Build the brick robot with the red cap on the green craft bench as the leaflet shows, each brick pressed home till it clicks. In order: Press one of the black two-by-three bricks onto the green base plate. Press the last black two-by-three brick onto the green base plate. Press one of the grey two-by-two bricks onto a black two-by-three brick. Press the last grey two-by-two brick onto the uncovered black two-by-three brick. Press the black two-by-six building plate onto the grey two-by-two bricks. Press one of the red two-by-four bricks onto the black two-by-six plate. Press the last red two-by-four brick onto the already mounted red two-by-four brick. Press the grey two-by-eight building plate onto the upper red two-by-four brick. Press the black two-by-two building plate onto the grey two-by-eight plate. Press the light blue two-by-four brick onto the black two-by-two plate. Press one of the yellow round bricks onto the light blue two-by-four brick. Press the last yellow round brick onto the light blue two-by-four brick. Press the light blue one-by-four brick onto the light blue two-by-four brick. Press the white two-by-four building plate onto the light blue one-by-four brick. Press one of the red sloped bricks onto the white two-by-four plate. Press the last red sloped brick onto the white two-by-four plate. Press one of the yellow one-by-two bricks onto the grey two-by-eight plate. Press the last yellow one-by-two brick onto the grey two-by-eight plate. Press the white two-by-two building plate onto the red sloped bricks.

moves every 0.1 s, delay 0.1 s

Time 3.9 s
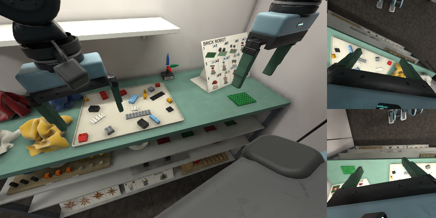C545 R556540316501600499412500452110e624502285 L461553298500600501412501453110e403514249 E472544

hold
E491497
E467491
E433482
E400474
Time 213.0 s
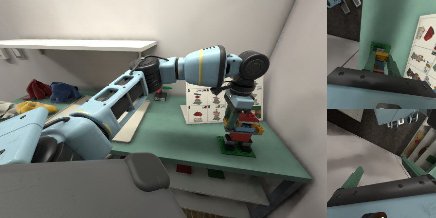C534 R568528176500600499451501587110e556502106 L564576341500600500514500599031e487533351 E560533

L501505500
hold
hold
hold
hold
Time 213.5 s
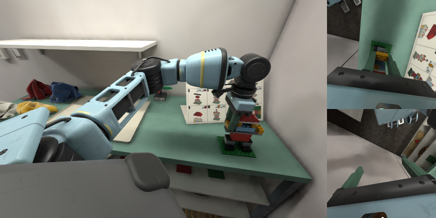C534 R568528176500600499451501587110e556502106 L564578341500600500514500599031e489534351 E560533

L500502500
L500503500
L500504500
L500504500
L500503500
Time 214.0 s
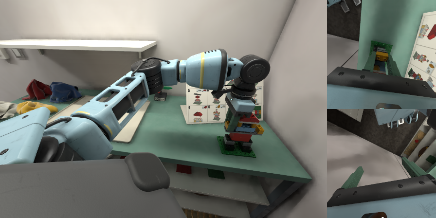C534 R568528176500600499451501587110e556502106 L565579341500600500514500599031e488534351 E560533

L500503500
L500505500
L500506500
L500506500
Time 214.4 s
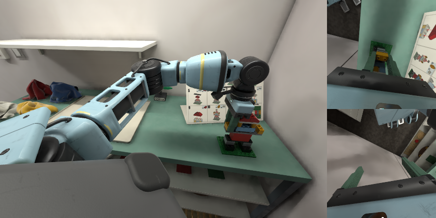C534 R568528176500600499451501587110e556502106 L565580341500600500514500599031e489535351 E560533

L500504500
L500502500
L500500500
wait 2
L500500500500500500514
L500500500500500500509
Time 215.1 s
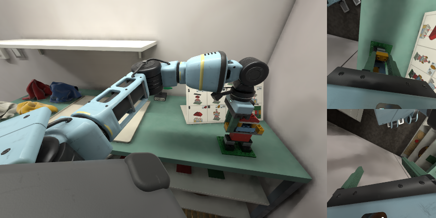C534 R568528176500600499451501587110e556502106 L565580341500600500514500599033e488535351 E560533

hold
hold
L500498500
L499488500
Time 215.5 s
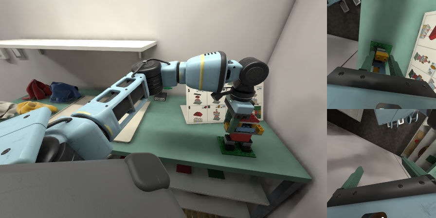C534 R568528176500600499451501587110e556502106 L564580341500600500514500599040e488535351 E560533

L495478502
L475484509500498500500
L452498516500495500500e454500515
L441510520500491500500
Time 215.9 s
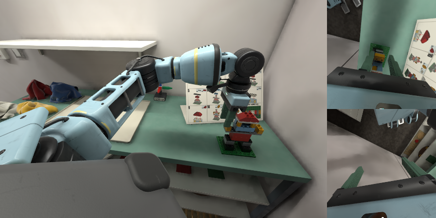C534 R568528176500600499451501587110e556502106 L557574343500600500512500599040e484533353 E560533

L440517520500488500505
L440521520500486501500
L440521520500484501500
L440521520500482501500
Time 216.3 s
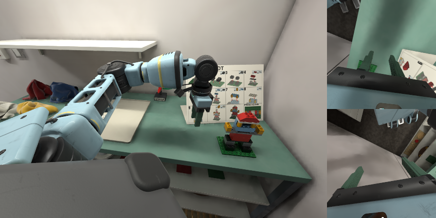C534 R568528176500600499451501587110e556502106 L531582352500600500493500600045e458538358 E560533

L440522520500481500500
L441521519500481500500
L441520519500480501500
L441516520500480501500
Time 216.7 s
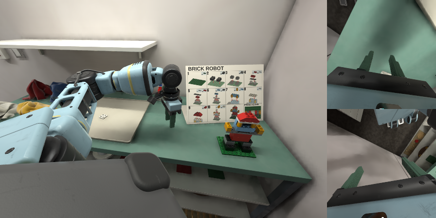C534 R568528176500600499451501587110e557502106 L506591361501600500466500594045e432545354 E560533

L439511521500479500500
Re500500500 L438506521500479500500e453512472
L437502521500479501500e459514471
L439500521500480501500
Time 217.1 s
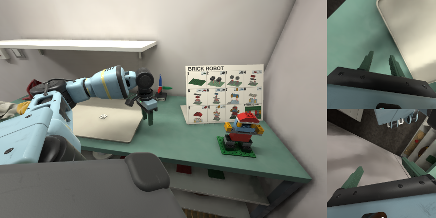C534 R568528176500600499451501587110e557502106 L479595370501600500438500579045e410549344 E560533

L438500521500481500500
L437500522500482500500
L437499522500483501500e478506475
L438499521500485501500e481500478
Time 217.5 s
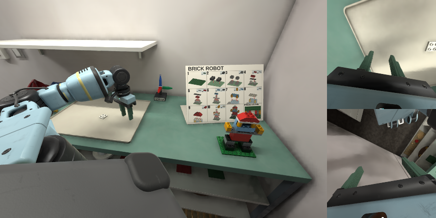C534 R568528176500600499451501587110e557502106 L452595379501600500419501558045e395553331 E560533

L439500521500486501500e485493480
L442500520501489501500e488494484
L448501518501493500500e493500490
L463503514500496500500e496499494
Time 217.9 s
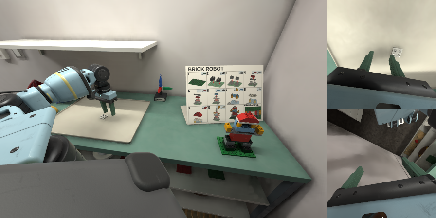C534 R568529176500600499451501587110e557502106 L426596388500600500409500542045e388552323 E560533

L478504508e498498497
L490503504e499501498
Le500501500
hold
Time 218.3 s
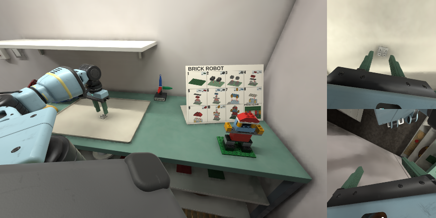C534 R568528176500600499451501587110e556502106 L417597391500600500408501540045e387552321 E560533

hold
hold
hold
L499508501
L498516501
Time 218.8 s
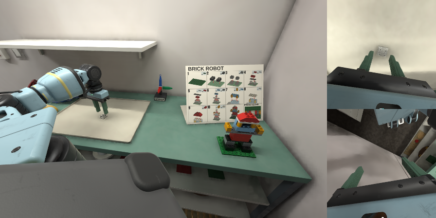C534 R568528176500600499451501587110e556502106 L418597391500600500408500540045e387552321 E560533

L498518501
L499514500
L500509500
L501504500501500500460
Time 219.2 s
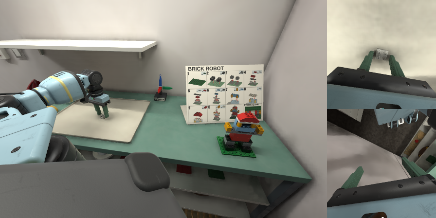C534 R568528176500600499451501587110e556502106 L417604391500600500408500540045e387553320 E560533

L501502500500500500460
L500501500500500500460
L499500500500500500490
L499498500500500500490
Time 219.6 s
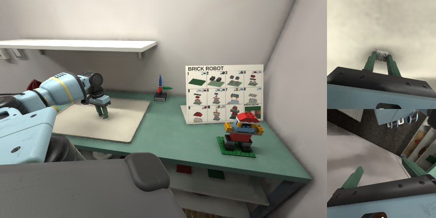C534 R568528176500600499451501587110e556502106 L417605392500600500408500540031e387553320 E560533

L500488500500500500490
L503476499e501500502
L519469495500502500500e503496504
L536469489500503500500e505487508
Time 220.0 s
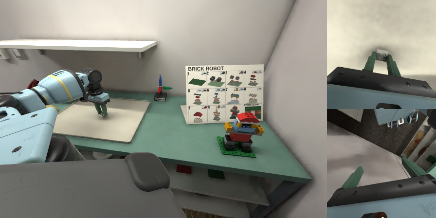C534 R568529176500600499451501587110e557502106 L417600391500600500408500540031e387553320 E560533

L551475484500506501500e508485512
L559482481499510500500e512490517
L561486480499512499500e515487519
L563487480500514499500e518491522
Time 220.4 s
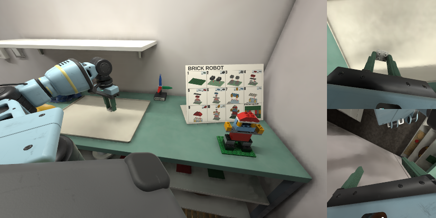C534 R568528176500600499451501587110e556502106 L437588385499600500412499548031e390548325 E560533

L563488479499515500500
L564485480500516499500
L562488480499517500500
L562486480500518500500
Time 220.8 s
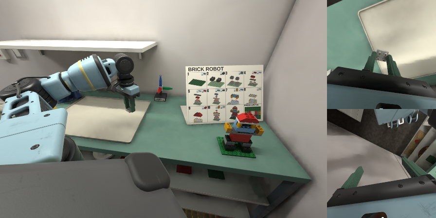C534 R568529176500600499451501587110e557502106 L468582375500600501427500569031e404545340 E560533

L562486480500518500500
L563487480499519499500
L563487480499519499500
L562487480500519500500
